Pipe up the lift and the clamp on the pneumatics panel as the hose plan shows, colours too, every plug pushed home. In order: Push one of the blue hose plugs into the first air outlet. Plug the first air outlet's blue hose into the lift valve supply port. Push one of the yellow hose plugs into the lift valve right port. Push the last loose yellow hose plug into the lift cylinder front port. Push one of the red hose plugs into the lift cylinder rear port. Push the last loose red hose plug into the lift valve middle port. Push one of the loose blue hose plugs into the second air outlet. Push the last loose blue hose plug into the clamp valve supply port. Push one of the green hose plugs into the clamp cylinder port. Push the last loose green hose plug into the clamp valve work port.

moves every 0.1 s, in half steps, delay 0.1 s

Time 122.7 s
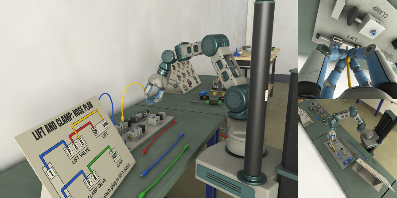C515 R497601620455589498440468427008t500487655i514500656m500514656r487500655e574525571

R462508539500500516500
R474514524500500512500
R486514512501498508500
R497514506
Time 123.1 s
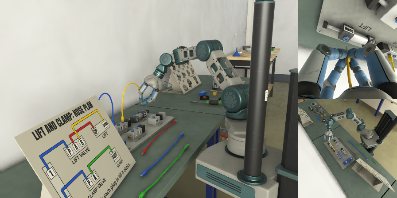C515 R489604627446584497444462427008t500487655i514500656m500514656r487500655e570532580

hold
hold
Ri468500476m501468477r529500479
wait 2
R498506502496500499500
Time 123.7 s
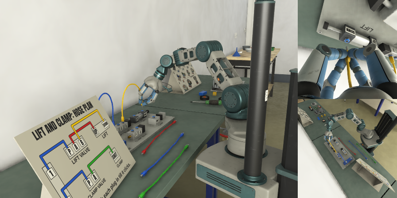C515 R489605628445584497444461426008t500487655i514500656m500514656r487500655e570533580

R497512504494500501500
R497518504492500501500
R498518502494502501500t500518489m501468476
R496518497496500501500
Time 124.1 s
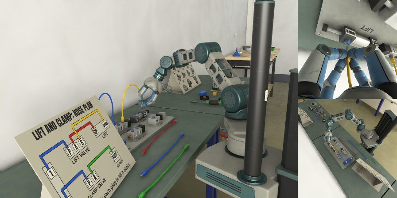C515 R489607628445583494444458428008t500487655i514500656m500514656r487500655e568535583

R498516500
R500514502
R500512500
hold
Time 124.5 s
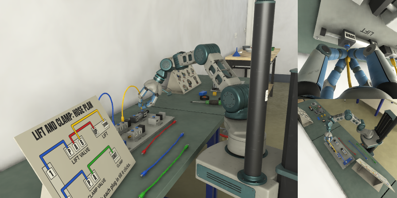C515 R488610628445583493445457429008t500487655i514500656m500514656r487500655e568537584

R498506500
Rm501468476
Rm501468476
Rm501468476
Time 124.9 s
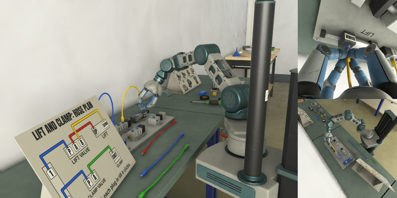C515 R488611628445583493445457429008t500487655i514500656m500514655r487500655e568537584

Rm501468476
Rm501468476
Rm501468476
R498504500m501468476
R498510500m501468476
R498518500m501468476
R498524500m501468476
R498528500m501468476
R496524499m502468476
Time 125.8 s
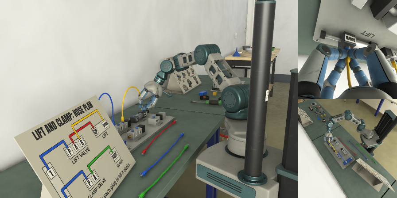C515 R489612628444583493445457429008t500487655i514500655m500514655r487500655e568537584

Rt500519488i469500477m500468477r530500478
hold
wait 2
R496508499t500510494i483500490m500483490r516500490
R496496499t500499500i501500500m500501500r499500500
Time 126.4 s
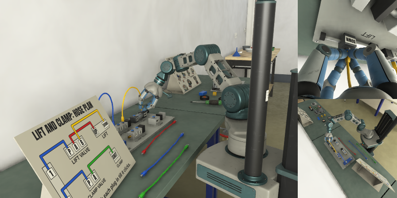C515 R489613628444583493445457429008t500487654i514500655m500514655r487500655e568537584

R496494501t500498500i502500500m500502500r498500500
R498494502t500499500m500501500r499500500
R508488501t500499500i501500500m500502500r498500500e510500500
R522484501t500496500i503500499m500504500r495500500e521494497
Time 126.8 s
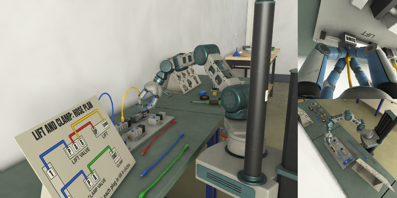C515 R488612628445583493445457429013t500484655i517500656m500517656r485500655e568537584

R540476502t500484501i515500500m500515500r484500501e531486495
R548472501t500492502i508500501m500508501r492500502
R537476497496504499500t500484502i516500502m500516501r483500502
R520482491494510499500i511500501
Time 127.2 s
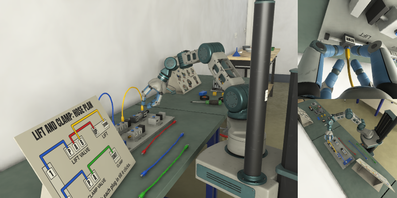C515 R497606629444583493444457429034t500473657i527500656m500527657r474500657e575534583

R514482486490518499500
R521472481486524500500t500496500r495500500
R528462476480532499500
R527458470476538498500
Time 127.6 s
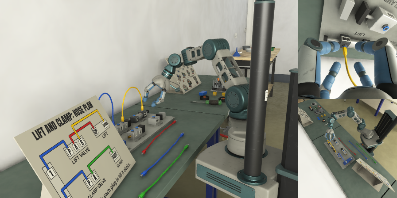C515 R500602626444583494436452440054t500463657i537500657m500537657r464500657e578530579

R521464457472542496500
R516474446471542494500
R506490436469540491500
R493504426470540487500
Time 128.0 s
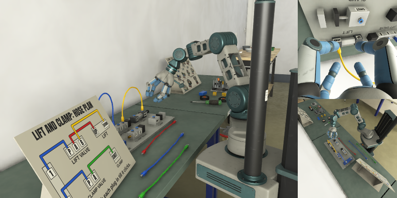C515 R505595617444583495421446472055t500463657i537500657m500537657r463500657e583522570

R479518414466538483500
R472526405464536481500
R470526402464532481500
R469522398463530480500
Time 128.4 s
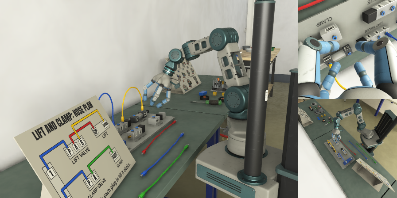C515 R502598599452587490412453510055t500463657i537500657m500537657r463500657e581518561

R467518394461528478500
R465514394459528478500
R466508392457526477500
R468504390457524477500
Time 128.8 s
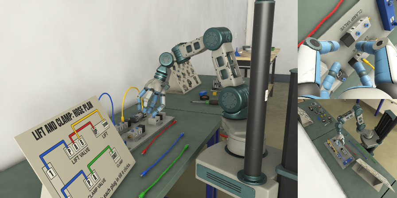C515 R494602573463588471413478544055t500463657i537500657m500537657r463500657e570518558

R474504391459526478500
R480504394459526478500
R489508397459528476500
R496516402461528474500e476508498
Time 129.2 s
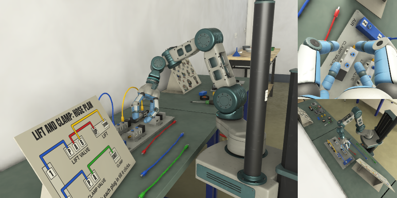C515 R489603549471583452422509562055t500463657i537500657m500537657r463500657e562518556

R504520408465528475500
R508520416469528475500
R509516428475524480500
R511512443480520483500
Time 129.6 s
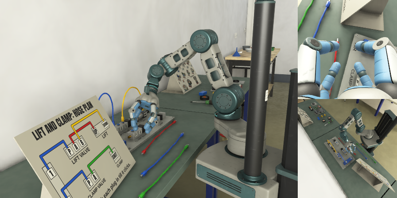C515 R490606531474576440439535571055t500463657i537500657m500537657r463500657e559519555

R510508459486514488500
R506506473491510493500
R502504486
R503500496498500498500
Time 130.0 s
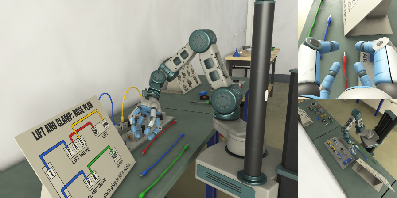C515 R492609521474571435452549573055t500463657i537500657m500537657r463500657e558519553

hold
R500500502500500500500
R500502500t500505500i495500500m500496500r505500500
R500512498500498500500
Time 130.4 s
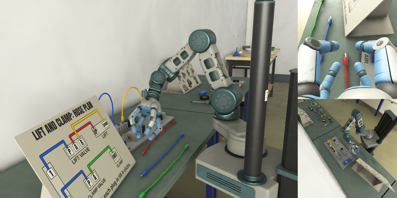C515 R492609521474571434452550573055t500463657i537500657m500537657r463500657e557519553

R501526494500496500500m500496500r505500500
R501542490500492500500t500505500i496500500m500496500r505500500
R503552490500492500500i496500500m500496500r505500500
R503550494500494500500t500504500i496500500m500496500
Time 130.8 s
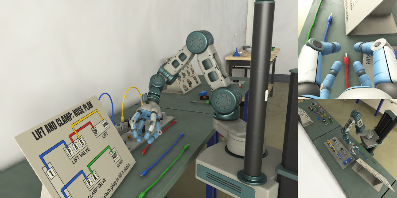C515 R492614519476571433450550571046t500468657i532500657m500533657r468500657e554521554

R501538496t500502499i497500499m500497499r504500499
R500524498t500507497i489500496m500489496r511500496
R500514498t500502499i497500499m500497499r503500499
R502506500t500505498i492500497m500492497r508500497
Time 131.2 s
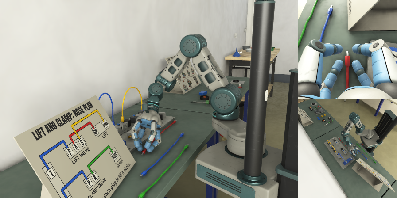C515 R493622518478571433448550569036t500473656i527500656m500528656r474500656e548524557

R502504500t500500502i501500502m500501502r500500502
R500506500t500507502i493500502m500493502r506500502
R498508500t500507503m500494503
Rt500503500i498500501m500499502r502500501
